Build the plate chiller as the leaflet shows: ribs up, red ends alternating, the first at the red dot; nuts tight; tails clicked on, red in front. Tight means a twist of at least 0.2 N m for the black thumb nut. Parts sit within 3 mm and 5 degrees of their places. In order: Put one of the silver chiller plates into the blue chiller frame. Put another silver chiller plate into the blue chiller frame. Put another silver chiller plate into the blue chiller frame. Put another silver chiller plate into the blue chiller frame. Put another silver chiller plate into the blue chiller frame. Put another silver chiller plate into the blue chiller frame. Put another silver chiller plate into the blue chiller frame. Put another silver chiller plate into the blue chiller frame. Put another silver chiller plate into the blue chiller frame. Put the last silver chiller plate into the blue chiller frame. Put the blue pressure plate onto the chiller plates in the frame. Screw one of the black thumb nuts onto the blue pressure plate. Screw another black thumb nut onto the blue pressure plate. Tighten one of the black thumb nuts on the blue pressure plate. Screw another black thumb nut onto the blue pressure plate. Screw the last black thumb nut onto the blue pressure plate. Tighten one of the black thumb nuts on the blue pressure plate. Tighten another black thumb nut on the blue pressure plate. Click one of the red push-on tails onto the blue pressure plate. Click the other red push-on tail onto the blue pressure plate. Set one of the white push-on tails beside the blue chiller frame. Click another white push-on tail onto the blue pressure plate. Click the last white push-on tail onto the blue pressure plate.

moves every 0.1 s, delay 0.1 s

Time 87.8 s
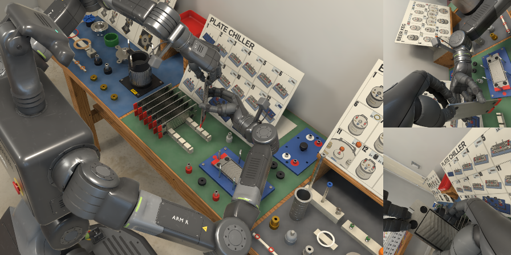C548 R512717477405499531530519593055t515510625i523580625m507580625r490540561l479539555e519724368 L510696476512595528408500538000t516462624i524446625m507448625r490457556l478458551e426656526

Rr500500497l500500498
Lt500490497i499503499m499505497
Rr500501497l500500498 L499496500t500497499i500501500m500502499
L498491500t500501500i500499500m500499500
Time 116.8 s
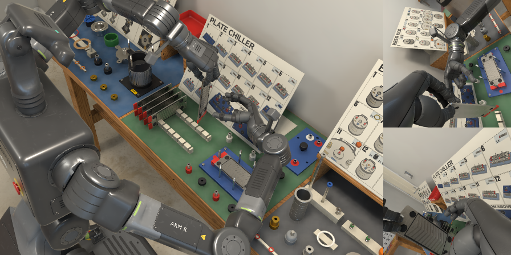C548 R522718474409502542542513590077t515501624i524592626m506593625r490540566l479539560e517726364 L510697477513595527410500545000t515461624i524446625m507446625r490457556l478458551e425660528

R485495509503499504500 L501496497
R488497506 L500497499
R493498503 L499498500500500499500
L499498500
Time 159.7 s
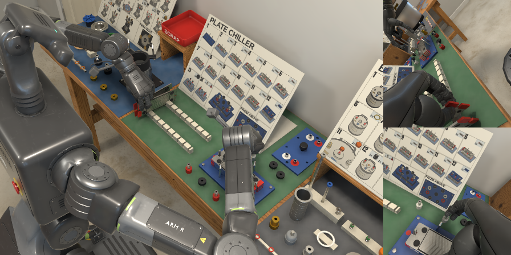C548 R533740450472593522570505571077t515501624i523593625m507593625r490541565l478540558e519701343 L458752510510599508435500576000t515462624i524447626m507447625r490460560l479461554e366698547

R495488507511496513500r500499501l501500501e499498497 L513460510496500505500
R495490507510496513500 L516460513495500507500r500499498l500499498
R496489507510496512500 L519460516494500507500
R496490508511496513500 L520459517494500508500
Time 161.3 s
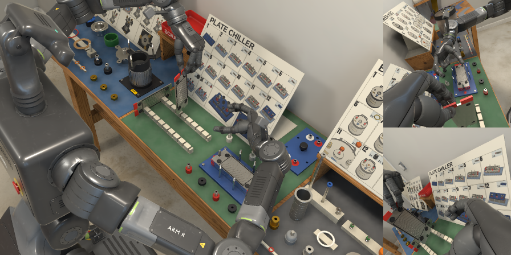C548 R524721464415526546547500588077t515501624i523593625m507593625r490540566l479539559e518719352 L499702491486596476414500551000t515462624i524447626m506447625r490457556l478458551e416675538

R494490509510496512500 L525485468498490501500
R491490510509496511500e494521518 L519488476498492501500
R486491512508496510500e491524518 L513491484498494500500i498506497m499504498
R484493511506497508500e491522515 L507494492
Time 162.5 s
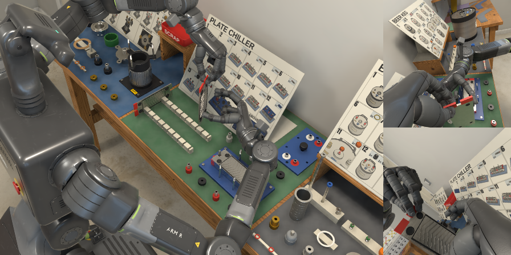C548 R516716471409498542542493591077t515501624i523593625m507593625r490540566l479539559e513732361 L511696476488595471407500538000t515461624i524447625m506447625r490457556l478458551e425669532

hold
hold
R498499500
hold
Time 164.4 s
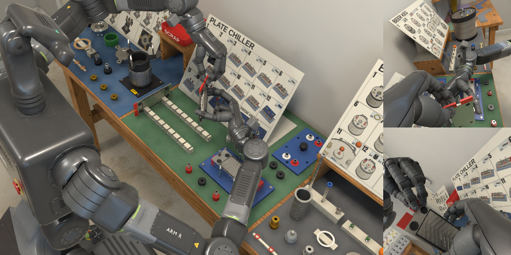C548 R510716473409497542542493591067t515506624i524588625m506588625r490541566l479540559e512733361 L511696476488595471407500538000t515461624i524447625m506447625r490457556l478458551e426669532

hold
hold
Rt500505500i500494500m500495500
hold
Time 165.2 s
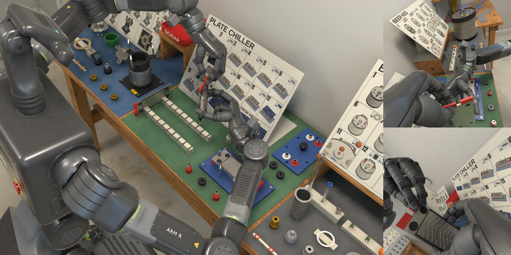C548 R510716473409497542542493591057t515510625i524582625m506582625r490541566l479540559e512733361 L511696476488595471407500538000t515461624i524447625m506446626r490457556l478458551e426669532

Rt500504500i500499500m500499500
Rt500509499i500497500m500498499r500500497l500500498
Rt500513499i500496500m500497499
Ri499495500m500496499r500500497l501500497
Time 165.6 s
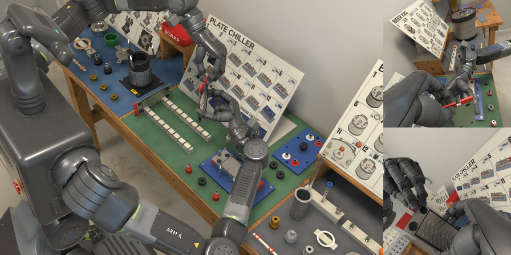C548 R510716473409497542542493591056t515511624i524581625m506581625r490541565l479540558e512733361 L511696476488595471407500538000t515461624i524447625m506446626r490457556l478458551e426669532

Rt501511499i499493499m500493499r500500497
Rr500500497l501501498
Rl500500498
Rt501512499r500500497l500500498
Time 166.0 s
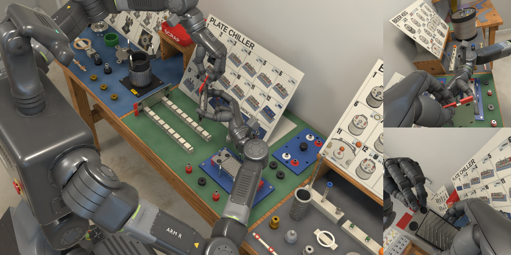C548 R510716473409497542542493591055t515511624i523580625m507581625r490541561l479540555e512733361 L511696476488595471407500538000t515461624i524447625m506446626r490457556l478458551e426669532

hold
Ri500494500r500501497l500501498 L498497500t501494498i499504499m500503499
L498494500t501500500i500501500m500501500
L498488500t500501500i500499500m500499500
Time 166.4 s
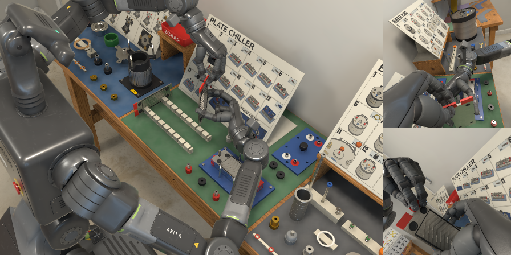C548 R510716473409497542542493591055t515511624i524581625m507581625r490541558l479540553e512733361 L511696476488595471407500538000t515461624i524447626m506446626r490457556l478458551e425669531

Rr500501498l500501498 L499481499t500501500i500498500m500498500
R500500499499500499500 L499477499t500502500i500497500m500497500
R502501496496501496500 L499478500t500505500i500494500m500494500r500501502l500501501
R505503494493503491500r499501499 L495485506500501500500i500494500m500494499r500502504l500502504
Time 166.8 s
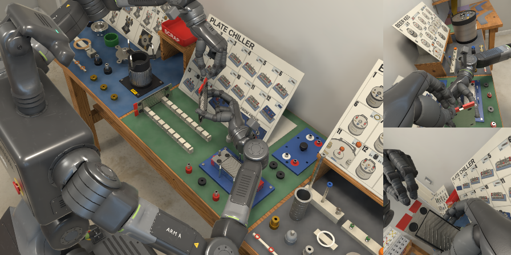C548 R510717473409498542542494591055t514511624i524580625m507581625r490542556l478542551e513732360 L511688476488595471407500538005t515464624i524444626m506443626r490457556l478458551e426666530

R506505492490504487500 L490493515501503499500r501503505l501502506
R508507490489504486500 L483498525501505499500r500501506l501501503e485503512
R508507489488504485500 L476499533502506499500l501500502e478504516
R508507489488505484500 L473499538502507498500r500500504l500500502e475506517
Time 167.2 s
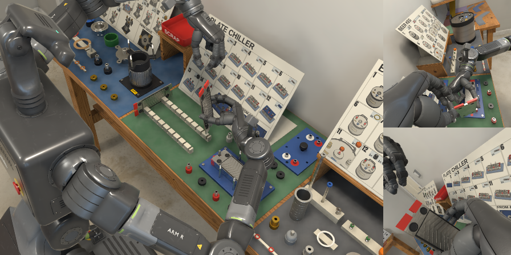C548 R514720469413520545546499589055t514511624i524580625m507581625r490543556l478542551e516723353 L507686483488596473409500542014t515467624i524439626m506438625r490459562l478460556e421666534

R507508489488505485500 L472499539502508498500r500500502
R508507489489504485500 L472499539502508498500r500500502
R508508489488504485500 L471499539502507499500r500500502l500500502
R508508489488505485500 L472501540503507499500
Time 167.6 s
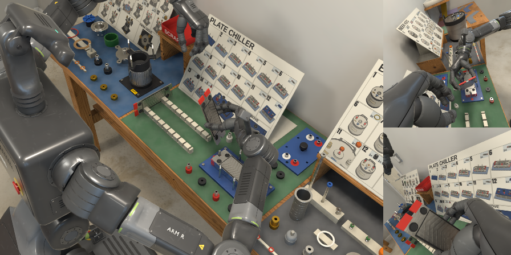C548 R518725464423546545552503585055t514511624i524580625m507581625r490543556l478542551e518714348 L496686500488597477414502552014t515467624i524439626m506438625r490459565l478460558e410670540

R507507489488505485500 L473504540503508499500e480506509
R507507489488504485500 L477512538502508499500l501501501e481509508
R507507490488504484500 L481520536502508499500e483513507
R507509490488504485500t503512500 L486531530502507499500e488517506
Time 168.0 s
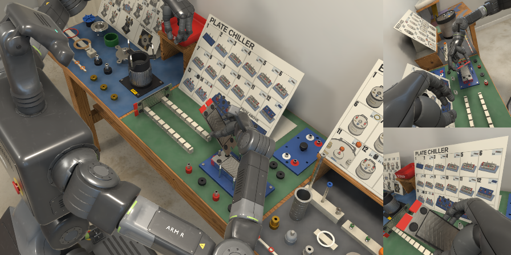C548 R522730460438568540559506581055t514511624i524580625m507581625r490543556l478542551e519707345 L486689516488598482420502561014t515467624i524439626m506438625r490460566l478461560e402674544

R507509489488504485500 L490538524502506499500
R507508489488505485500 L493542518502505499500
R507508489488505484500 L495544514502505499500
R507508490488504485500 L497543513502505499500
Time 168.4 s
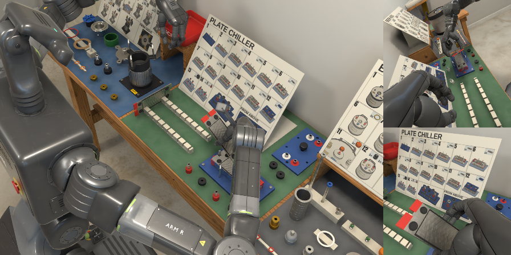C548 R526735455458586530565506575055t516511625i524581625m507580625r490543556l478542551e520703345 L482706526488598485426501567014t515467624i524439626m506438625r490460566l479461560e399683546

R508509491488504485500 L499543514502505499500e498517501
R507510491488504485500e505496509 L499543516502504499500
R507509491488504485500 L498543516502504499500
R507509491488504485500t500512499 L497543514501504498500
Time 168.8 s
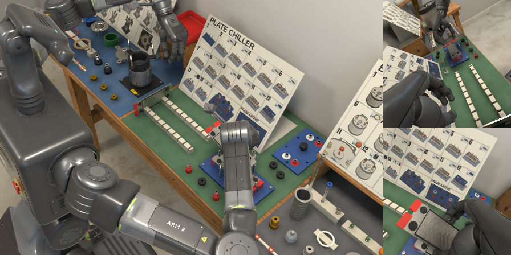C548 R531740451479596516571504570055t516511625i524581626m507580625r490543556l478542551e521702347 L482724533488599489431500572014t515467624i524439626m506438625r490460566l479461560e398690546

R505511492489504487500 L498544510501504498500
R504513493491503489500 L498542507501503499500
R503517495494502492500 L498538504
R501519496496501495500 L498530502e500511498
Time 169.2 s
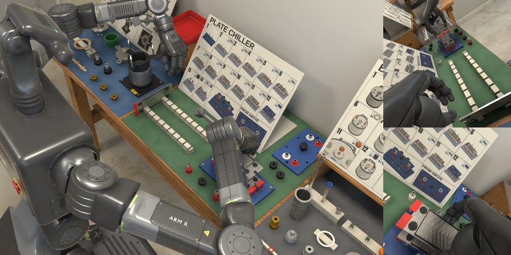C548 R534746447497600502575501566055t516511625i524581626m507580625r490543556l478542551e522704351 L481743537489599490434501575014t515467624i524439626m506438625r490460566l479461560e398699545

R500517498498501497500 L499521501e502505499
R500511499 L500511501e502503499
R499506499 L499506500
R499503499 L499502500
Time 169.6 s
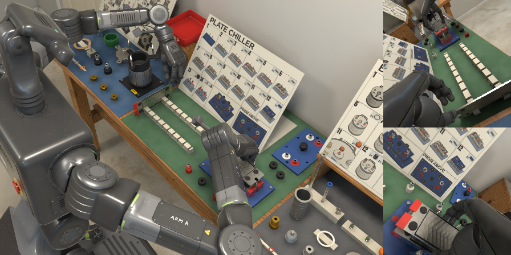C548 R534752447500600500576500565055t516511625i524581626m507580625r490543556l478542551e522706351 L481751538489599490434500576014t515467624i524439626m506438625r490460566l479461560e398701545

hold
hold
Rt499512499
hold
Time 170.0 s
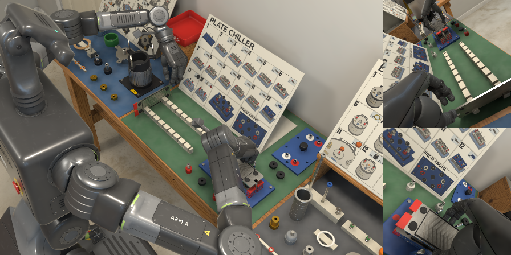C548 R534753446500600500576500565055t516511625i524581626m507580625r490543556l478542551e522706351 L481751538490599490434500575014t515467624i524439626m506438625r490460566l479461560e398701545

L499499499
hold
R500497499
hold
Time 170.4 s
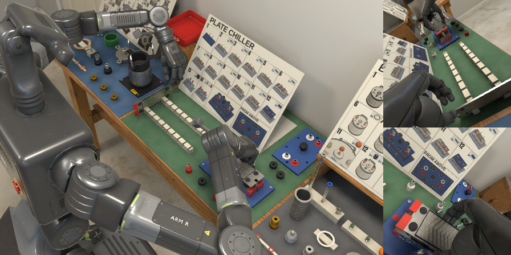C548 R534753446500600500576500565055t515511625i524580626m507581625r490543556l478542551e522706351 L481752538490599490434500576014t515467624i524439626m506438625r490460566l479461560e398701545

hold
hold
R500499499499501500500 L499502500
R501499499498501500500 L499504500501501500500
R500500499498501500500 L499506500
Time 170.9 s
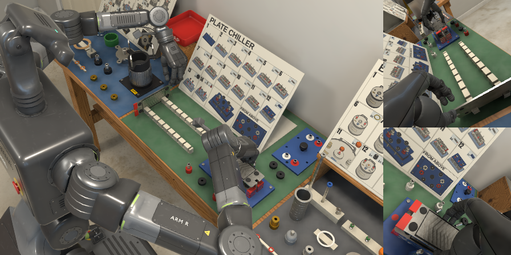C548 R535753446500600498576501565055t515511625i524580626m507581625r490543556l478542551e522706351 L481753538489599491435500576014t515467624i524439626m506438625r490460566l479461560e398701545

R500501500 L499506500
R499502500 L499505500
R500501500 L498504500
R499500499 L498505499
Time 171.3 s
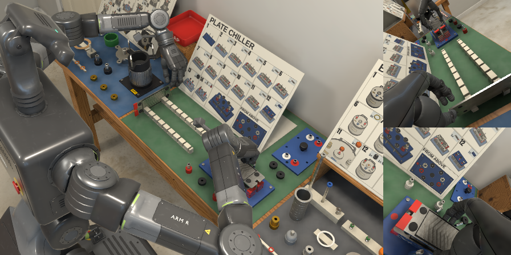C548 R535754446500600497577502564055t515511625i524580626m507581625r490543556l478542551e522707352 L481755538489599491435500576014t515467624i524439626m506438625r490460566l479461560e399702544

R498500499 L498505499
R498500499 L499505499
R499500500 L499504500
R500501500 L499504499
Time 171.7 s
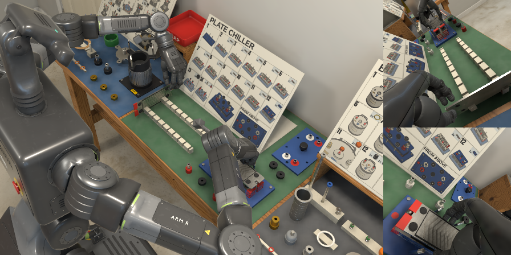C548 R535755446500600497577502564055t515511625i524580626m507581625r490543556l478542551e522707352 L481758538489599491435500576014t515467624i524439626m506438625r490460566l479461560e398704544

R499502500 L499504499
R499505499 L499504499
R499507499 L499503500
R500507499
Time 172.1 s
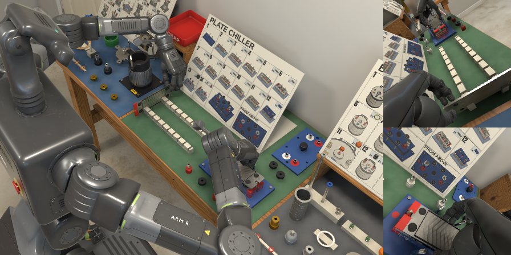C548 R535758446500600497576502564055t515511625i524580626m507581625r490543556l478542551e521708352 L481760538489599491435500576014t515467624i524439626m506438625r490460566l479461560e398705544

R500504499t501512499m499495499 L499500499
R500501499
hold
hold
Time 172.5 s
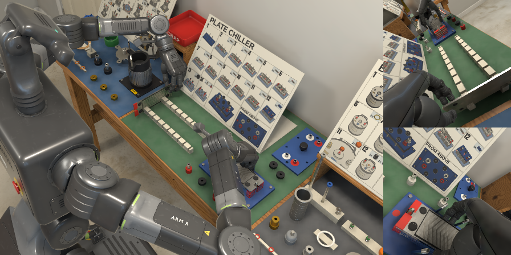C548 R535759446500600498576502564055t515511625i524581626m506581625r490543556l478542551e521709352 L480760538489599491435500576014t515467624i524439626m506438625r490460566l479461560e398705544

hold
Rt500506500i500497500m500497500 L498499500t500496500i500506500m500505500
Rt499500500i500499500m500499500 L498499501
Rt500499500i500501500m500501500 Lt500496500i500506500m500505500
R499497500t500498500i500502500m500502500 Lt500496500i500507499m500505500
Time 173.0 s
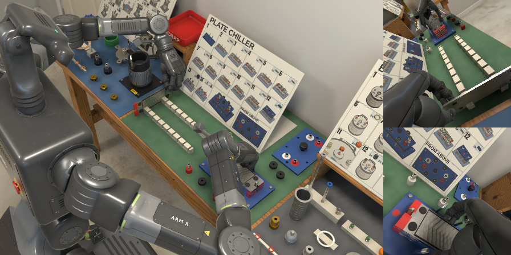C548 R535759446500600497577502564057t515509625i524581626m506581626r490543556l478542551e521709351 L480760538489599491435500576005t515464624i524444626m506443625r490460566l479461560e398705544

R499487500t500498500i500503500m500503500 Lt500496500m500505500
R499476502501500501500t500498500i500503500m500503500 Lt500498500i500503500m500505500
R499467503503499504500t500493500i500509500m500509500r500500503l500499503 Li499502499m500500499
R497465505505498508500t500493500i500509500m500509500r500499504 Lt501492497i498504498m500502498r500500498l500500499
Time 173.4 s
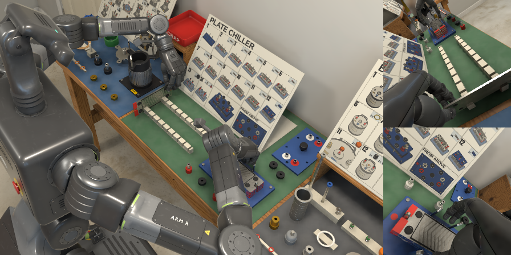C548 R535751447498600499576502565064t515507625i524586626m506586626r490542556l478541551e522706351 L480760538489599491435500576002t515464625i524447626m506447626r490460566l479461560e398705544

R497472506508498511500r500498507l501498506 Lt501487495i498506497m500503497r500500497l501500497
R497483506509498513500l500499504e499492493 L499497499t501487495i498507497m500505498
R498489507510497514500r500500504l500500503 L498487498r500500497
R497489508510497514500r500500502l500500502 L496475497i498508497r500500497l501500497
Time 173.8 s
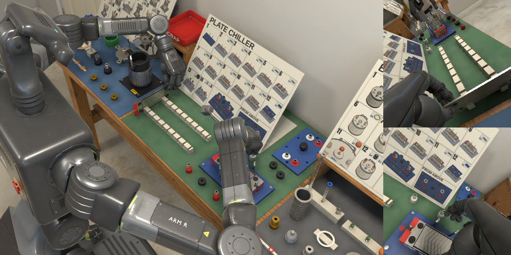C548 R533743450480597511573507568077t515501625i524592626m506593626r490541563l478540557e522703349 L480758538489599491435500576000t515461624i524447625m506447625r490460563l479461557e398704544

R497489508510497514500r500500502 L493467495501500499500
R497488508510498514500 L491462492502500497500r500500497e484483506
R497489508510498514500r500500502l501500501 L487459489504500495500r500500497l500500498e477481507
R496489509510497513500 L484458486505500494500e473483506
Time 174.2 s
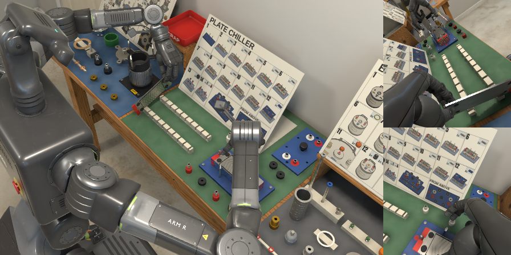C548 R532738454461589523569512572077t515501625i524592626m506593626r490541565l478540558e521703348 L477744535493600495435500576000t515462624i523447625m507447625r490460560l480461554e391698547

R496490509510497513500 L480458483506500493500r500499497l500499498e469484505
R497489509510497514500l500499501 L478457482507500492500e467482504
R497489508509498514500 L478456483507500491500
R497489508510498514500 L482455482507500491500r499499499l500499499
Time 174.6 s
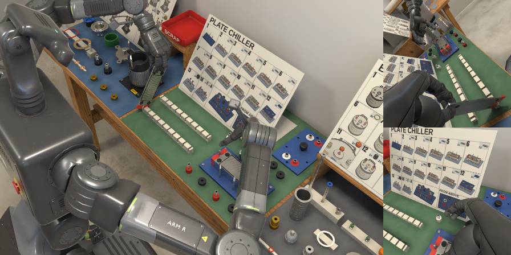C548 R530734458443576532563514576077t515501625i524592626m506593626r490541566l478539559e521706349 L469727528505600505435499576000t515462624i523447625m507447625r491459557l479460552e377691548

R496490509510497514500 L497457476507497492500
R496491509510497513500 L513464469506494494500
R497491509510498513500 L527472463504491496500i499506498r500499499l500499499
R497491509510498514500 L535478459503490498500e541482498
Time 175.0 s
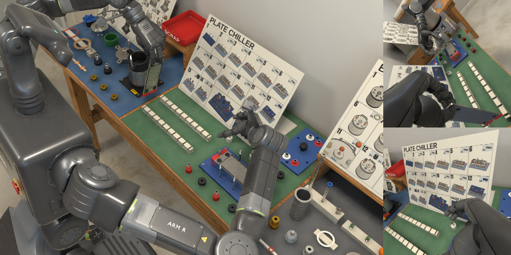C548 R528729463429558540557515581077t515501625i524592626m506593626r490541566l478539560e521710351 L473712517513598515429499570000t515462624i523448625m507446625r490458557l479459551e380685548

R496491509510497514500 L538481457503489498500e547480495
R495491508509497514500 L538482458503489497500e549480491
R494491508509497514500 L538482457502489497500e551480487
R495489509510498513500 L537483459502489497500e551478482
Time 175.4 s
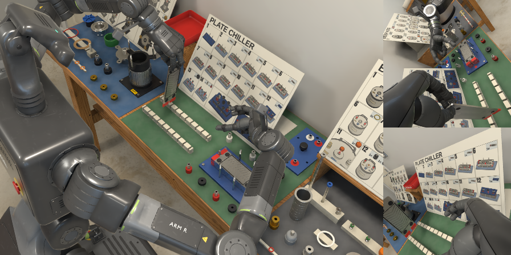C548 R526725467417537543551514585077t515501625i524592626m506593626r490541566l478539560e520716355 L489705500513597520419499559000t515462624i524448625m507446625r490458556l478458551e400677545

R495491510510498514500 L536483458503489497500e550477478
R495490510510497514500 L535483459503489498500e550477473
R495491510510497514500 L531484462502490498500e543479472
R494492510509498513500 L525487468502491498500
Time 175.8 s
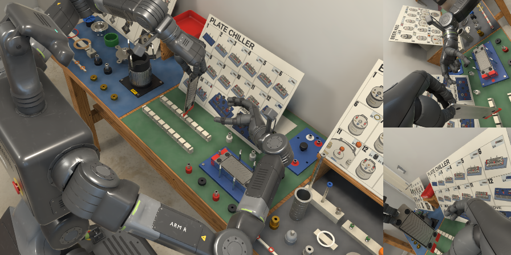C548 R525720471411513543545511589077t515501625i524592626m506593626r490541566l478539560e518723361 L504699483512596526411499545000t515462624i524448625m507446625r490458556l478458551e420667534

R489492511508498512500 L517489477502494498500
R484493512507498510500 L510492485501496498500
R484495511504499506500 L505495493
R486497508 L502497497500499499500
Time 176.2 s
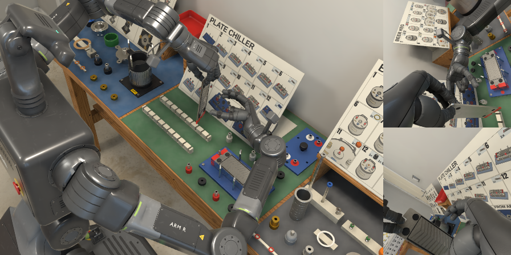C548 R520718475409496542541509591077t515501625i524592626m506593626r490541566l478539560e516729365 L510696476512595528408500539000t515462624i524448625m507446625r490458556l478458551e428663528

R490498504
R493499502
hold
hold
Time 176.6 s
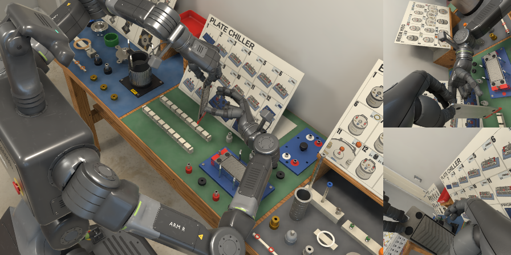C548 R517717476409496542541509591077t515501625i524592626m506593626r490541566l478539560e515730365 L510696476512595528408500539000t515462624i524448625m507446625r490458556l478458551e428663527

hold
hold
hold
R498499500 L497498500
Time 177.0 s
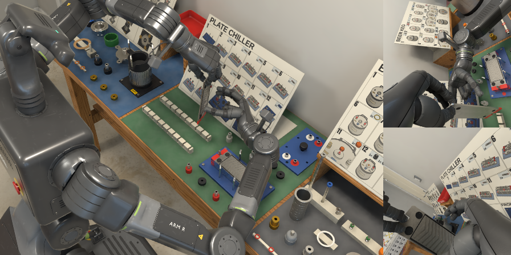C548 R517717476409496542541509591077t515501625i524592626m506593626r490541566l478539560e515730365 L510696476512595528408500539000t515462624i524448625m507446625r490458556l478458551e428663528

hold
R498500500 Lt502488496i499505498m499506497r500499499
Re501498500
hold
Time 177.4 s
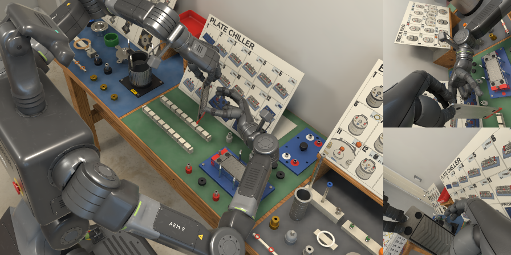C548 R517718476409496542541509591077t515501625i524592626m506593626r490541566l478539560e515729365 L510696476512595528408500539000t515462624i524448625m506447625r490457556l478458551e428663528

R498498500i499498500m500498500
R494499502501501501500t500503500i499496500m500495500
R490499503
R488500503500502501500i500497500
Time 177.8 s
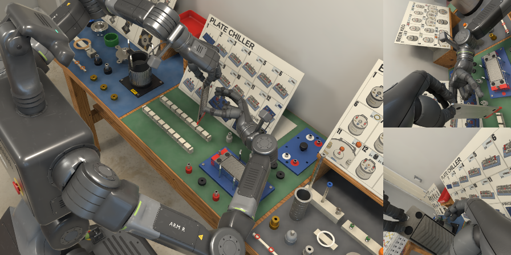C548 R516718477410495542542508590071t515503625i523589626m506589626r490541566l478539560e515730365 L510696476512595528408500539000t515462624i524448625m506447625r490457556l478458551e428663528

R488500503500502501500t500502500
R489500503500502502500t500499500i500501500
R490499503501502501500t500503500i500498500m500497499r500500499l501501499
R493499502t500500499i500499500m500500499r500499500l501500500
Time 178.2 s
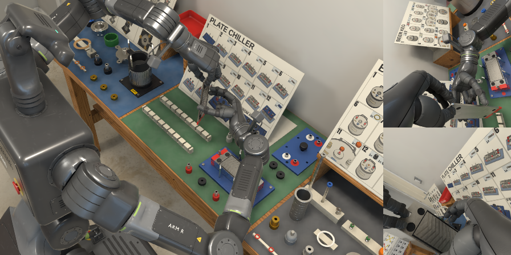C548 R511718478411493545544509589069t515504625i523588626m506587626r490541566l478539560e514731363 L510696476512595528408500539000t515462624i524448625m506447625r490457556l478458551e428663528

Rt500500499i500500499m500499500
Rt500505500i500497500m500498500r500500499l500500499
Rt500501500i500501500m500501500r500501500l500501500
R499499500r500501500l500500501
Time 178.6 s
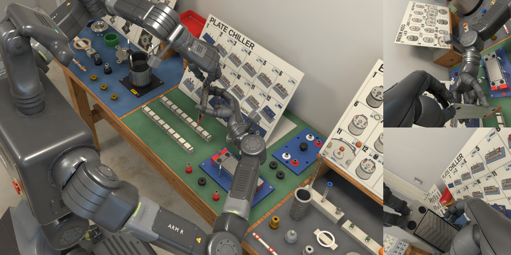C548 R511718478411493545545509589064t515507624i523586625m506585625r490540565l479539559e514732363 L510696476512595528408500539000t515462624i524448625m506447625r490457556l478458551e428663528

Rr500500501l500500501
R500499500500499500500
hold
hold
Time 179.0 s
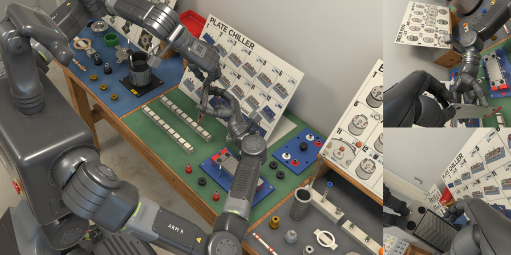C548 R511718478411493544544509589067t515506624i523588625m506588625r490540566l479539560e514732364 L510696476512595528408500539000t515462624i524448625m506447625r490457556l478458551e428663528

hold
hold
R497498501
hold
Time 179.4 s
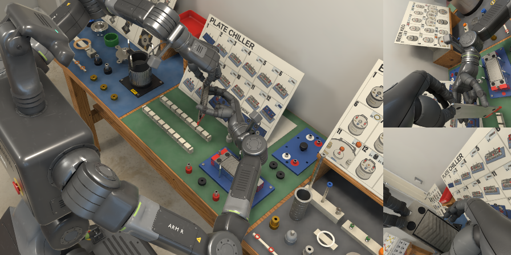C548 R511718478411493544544509589067t515506624i523588625m506588625r490540566l479539560e514732364 L510696476512595528408500539000t515462624i524448625m506447625r490457556l478458551e428663528

hold
R499499500
hold
Rt500503500i500498500m500497500
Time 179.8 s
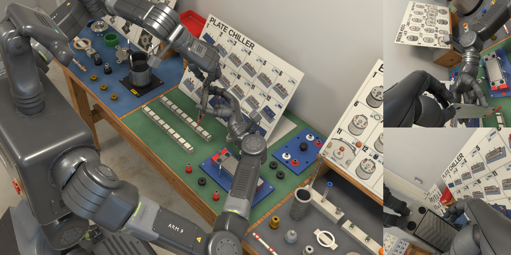C548 R511718479411493544544509589067t515506624i523588625m506588625r490540566l479539560e514732364 L510696476512595528408500539000t515462624i524448625m506447625r490457556l478458551e428663528

Rt500506500i500495500m500495500
Lt500488496
Rt500505500i500495500m500495500
Rt500504500i500495500m500495500
